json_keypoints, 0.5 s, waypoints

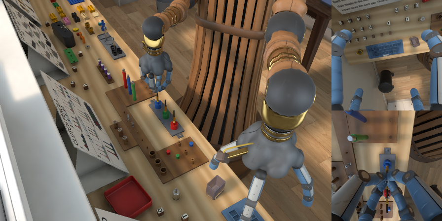R 432 -143 123, 0 0 -100, -19 98 0, 3, tips 0 -12 178, 12 0 178, 1 11 178, -11 0 178. L 849 359 361, 0 0 -100, 0 -100 0, 195, tips 0 110 179, 110 0 179, 0 -110 179, -110 0 179. Camera 1302 361 1020, -61 -33 -72, -45 89 -2
{"right": {"points": [432.1, -142.8, 243.3, 434.3, -154.3, 123.3, 429.7, -131.3, 123.3], "thumb": [0.0, -11.8, 177.8], "index": [12.4, -0.3, 178.3], "middle": [0.6, 11.2, 178.2], "ring": [-10.5, -0.3, 178.3]}, "left": {"points": [848.8, 359.0, 480.6, 848.6, 251.4, 360.5, 848.5, 466.8, 360.6], "thumb": [0.0, 109.8, 178.8], "index": [109.8, 0.0, 178.8], "middle": [0.0, -109.8, 178.8], "ring": [-109.8, 0.0, 178.8]}}

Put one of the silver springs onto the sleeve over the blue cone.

{"right": {"points": [432.0, -142.3, 230.6, 434.0, -152.1, 110.6, 430.1, -132.5, 110.6], "thumb": [0.0, -2.7, 173.2], "index": [-2.5, -1.4, 169.4], "middle": [0.0, -1.3, 170.8], "ring": [2.5, 1.4, 170.3]}, "left": {"points": [848.8, 359.0, 480.4, 848.7, 251.4, 360.3, 848.7, 466.8, 360.6]}}
